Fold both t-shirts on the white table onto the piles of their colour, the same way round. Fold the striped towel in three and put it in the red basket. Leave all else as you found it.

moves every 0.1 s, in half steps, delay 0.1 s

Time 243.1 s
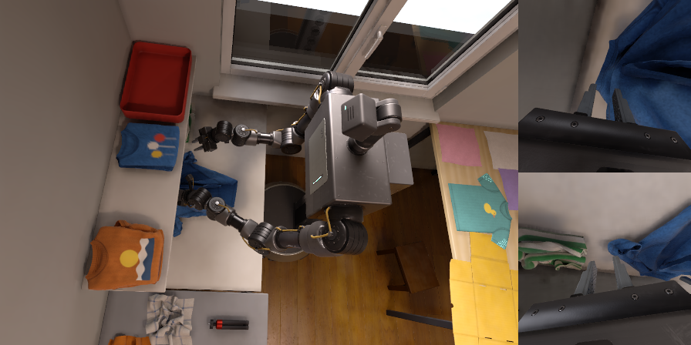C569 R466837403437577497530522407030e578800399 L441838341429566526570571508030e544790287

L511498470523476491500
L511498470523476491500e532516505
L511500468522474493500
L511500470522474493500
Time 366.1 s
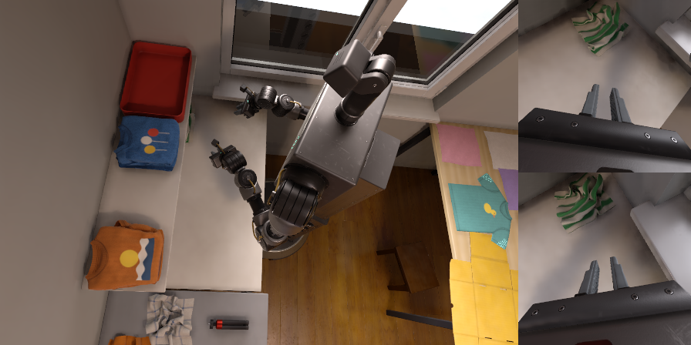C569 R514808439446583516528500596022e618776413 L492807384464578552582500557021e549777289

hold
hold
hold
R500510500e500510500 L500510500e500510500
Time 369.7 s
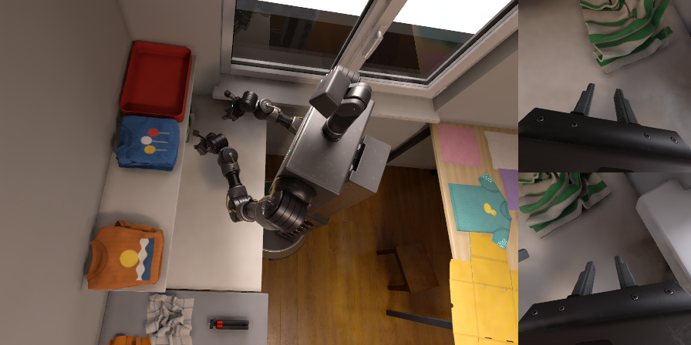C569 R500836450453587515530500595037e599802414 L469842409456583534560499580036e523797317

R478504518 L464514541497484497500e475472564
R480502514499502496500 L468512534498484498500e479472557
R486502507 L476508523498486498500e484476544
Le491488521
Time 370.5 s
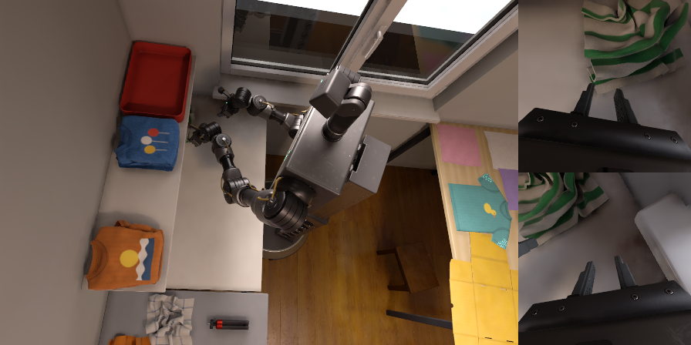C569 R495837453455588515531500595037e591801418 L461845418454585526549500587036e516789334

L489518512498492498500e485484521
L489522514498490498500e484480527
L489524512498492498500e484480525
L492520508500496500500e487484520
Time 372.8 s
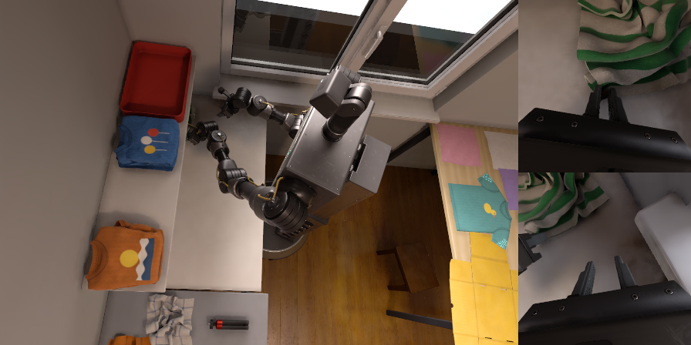C569 R495837453455588515531500595037e591801418 L457853423453585522542500591015e511782343

hold
L502506500498502500494
L503506503498502500494
hold
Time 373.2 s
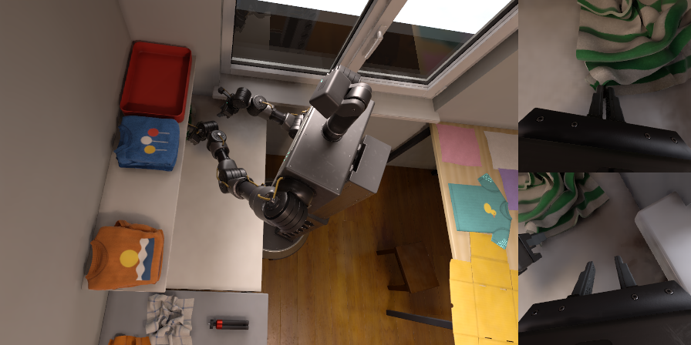C569 R495837453455588515531500595037e591801418 L457852423453585522542500591006e511782343

L502506500500500498500e494498499
hold
L500506500500500498490
hold
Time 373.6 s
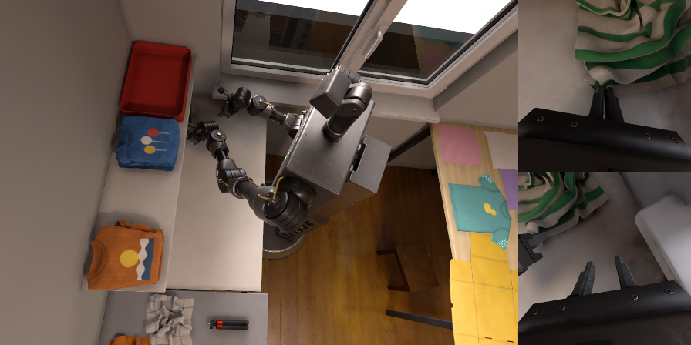C569 R495837453455588515531500595037e591801418 L457853424453585522542500591006e511782343

hold
R487504501 L502500492
R473508500 L504496484
R463510500 L505494479
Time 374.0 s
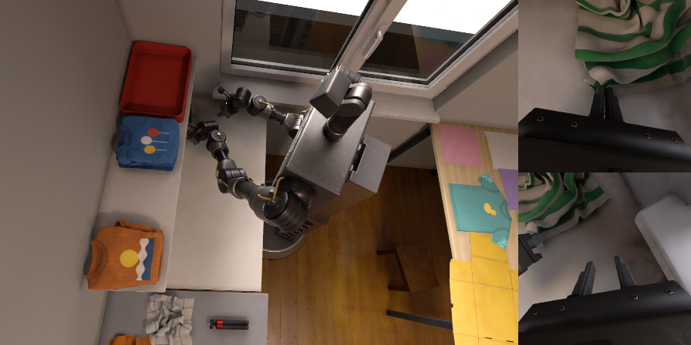C569 R494838453455588515532500595037e590801418 L458852423453586522542500591004e511782342

R459510499 L506492475
R457510499 L509494469
R455512498 L512498464
R453512498 L516502458498500500500
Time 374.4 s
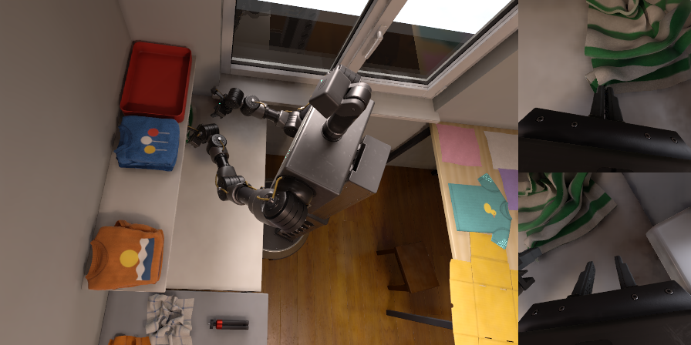C569 R486840453456588515532500595037e584800422 L459851418454586522543499590004e511786335

R453512500 L516500454
R457510499 L517500453
R462510498 L517500453
R467508499 L515500460498500498500
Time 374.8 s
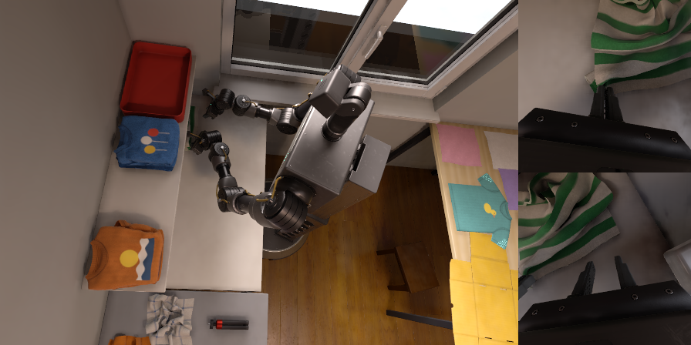C569 R476843453456588515532500595037e575797424 L462851408454586522543500590004e512791324

R473506500 L511502468
R485504501 L506502483
L504502493
hold
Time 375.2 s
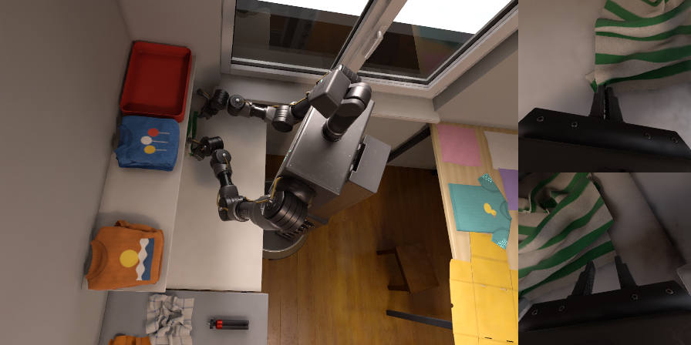C569 R470844453456588515531500595037e570796426 L465851401455587521543500590004e513794317

hold
hold
R493510503
R488520508
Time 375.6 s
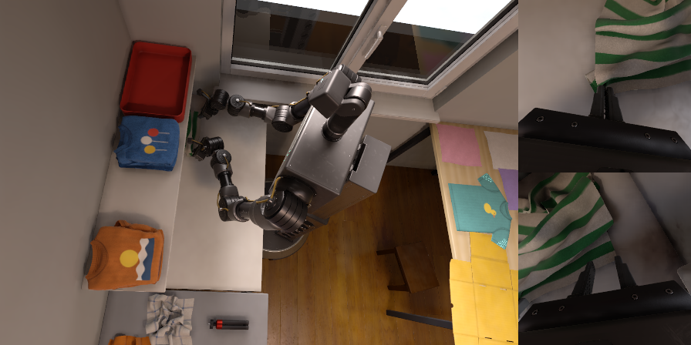C569 R470844453455588515531500595037e570796425 L465851401455587521543500591004e513794317

R488524510
R488524510
R492522506
R495520503
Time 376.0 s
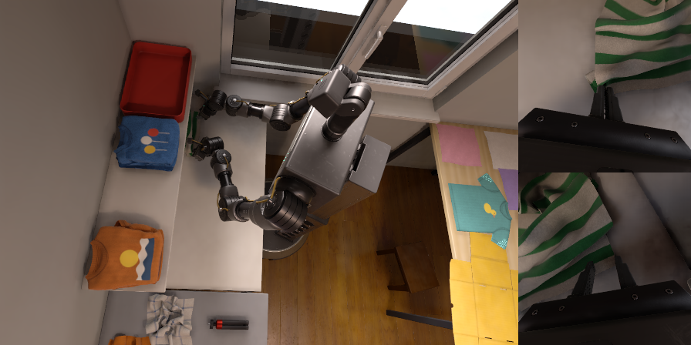C569 R467849455456588515532500595037e567794426 L465851401455587521543500591004e513794317

R497516503
R497510503
R500506502
R500504500500500500497
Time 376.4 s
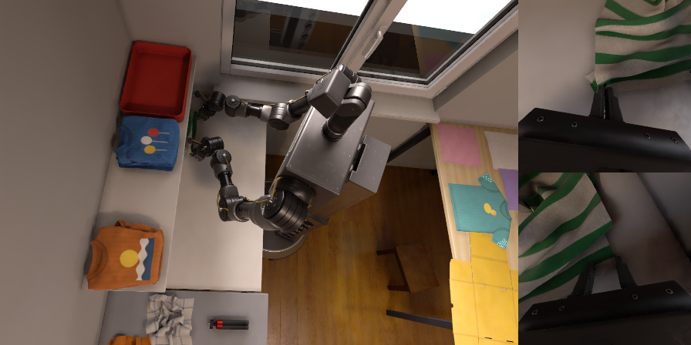C569 R466853456455588515531500595037e565794427 L465851401455587521543500591004e513794317

R500504500500500500490
R500504500500500500490
R502504500500500498504
R502504500
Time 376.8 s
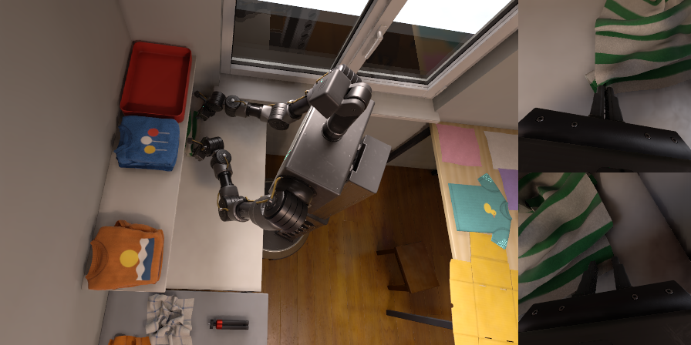C569 R466853456455588515531500595027e565794427 L465851401455587521543500590004e513794317

hold
R502504500500500500500
hold
hold
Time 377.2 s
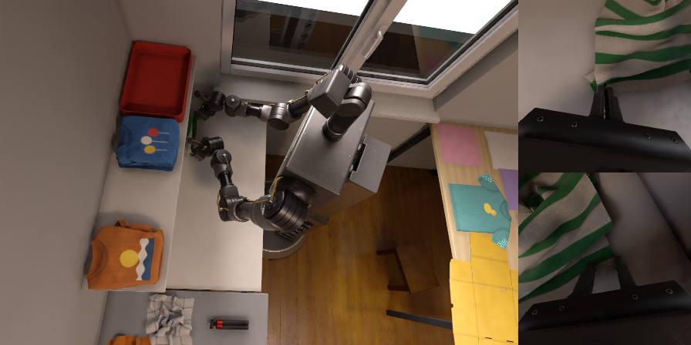C569 R466853456455588515531500595036e565794427 L465851401455587521543500591004e513794317

R499504496500500500490
R498504491500500500490
R500504492500500498490
hold
R502504500500500500497
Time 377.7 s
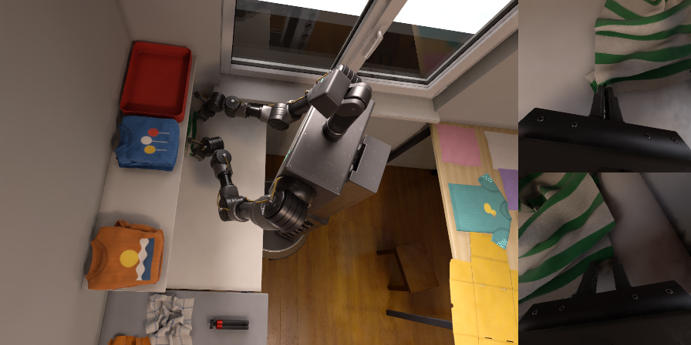C569 R466853455455588515531500595026e565794426 L465851401455587521543500591004e513794317

hold
hold
hold
R499504496500500498490
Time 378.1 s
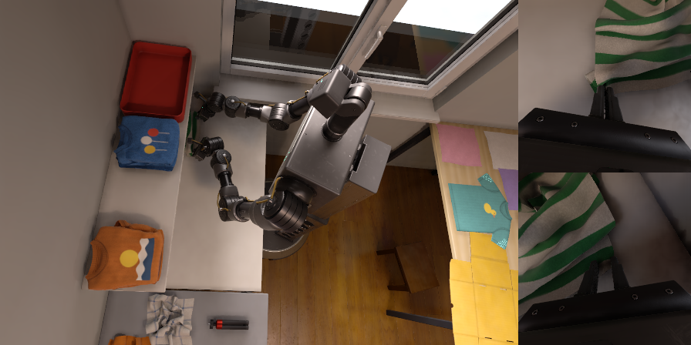C569 R466853454455588515531500595023e565794426 L465851401455587521543500591004e513794317

R500504492
R499504494500500498497
hold
hold
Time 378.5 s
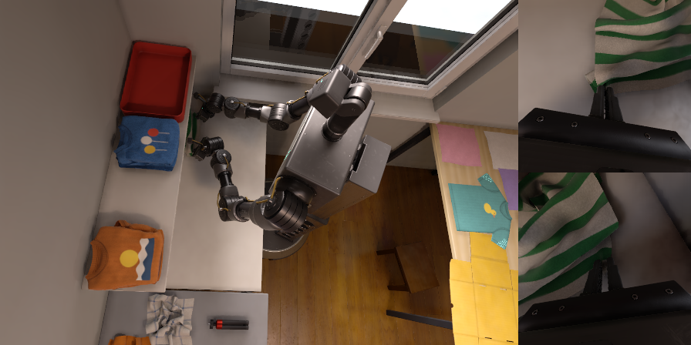C569 R465853453455588515531500595011e565793426 L465851401455587521543500590004e513794317

R502504500
R502504500500500500495
R501504496500500500495
R499504494
R499504494
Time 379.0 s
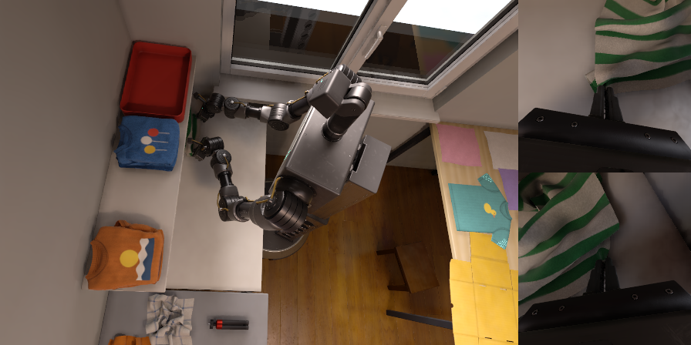C569 R465853453455588515531500595005e565793426 L465851401455587521543500590004e513794317

hold
hold
hold
R500502498 L500496500
R500490498e500486498 L500484500e498484498
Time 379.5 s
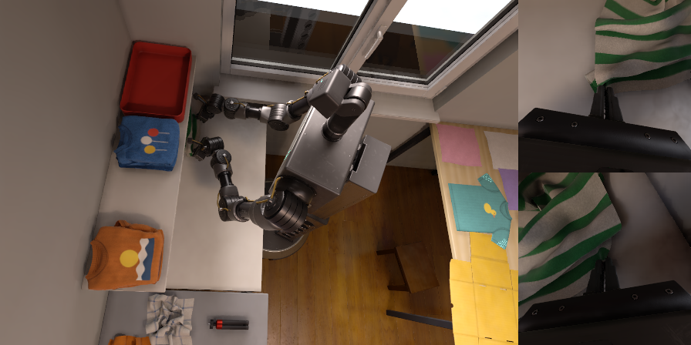C569 R465853452455588515531500595005e565793426 L465851401455587521543500591004e513794317

R502472498e500468498 L500470500e498468500
R502456500e500458500 L500456500e500458500
R502446500e502458500 L500446500e498458498
R500450500e500458500 L500450500e498458498
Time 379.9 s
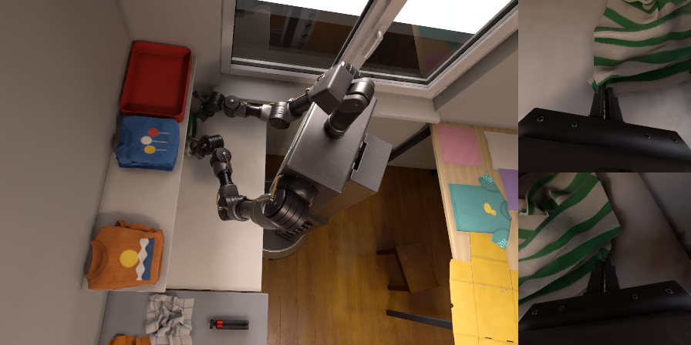C569 R465847452455588515531500595005e565788426 L465845401455587521543500591004e512788316

R500456500e500458500 L500456500e500458498
R500458500e500456500 L500458500e500458498
R500458500e500456500 L500458500e500458500
R500460500e500458500 L500460500e500458500
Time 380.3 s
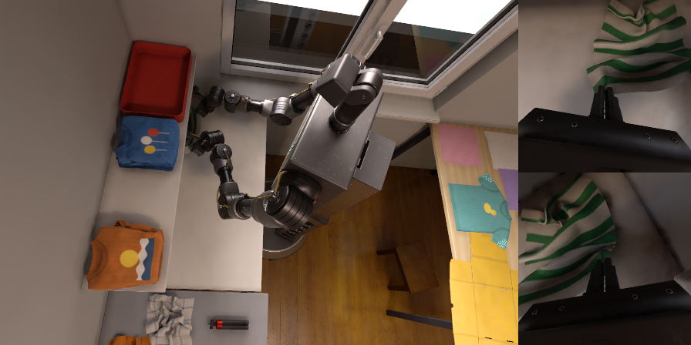C569 R465837452456588515531500595005e565779425 L465834401455587521543500591004e512779316

R500460500e500458500 L500460500e502458500
R500470500e498458500 L500470500e504460501
R500484500e498470500 L500484500e504472501
hold
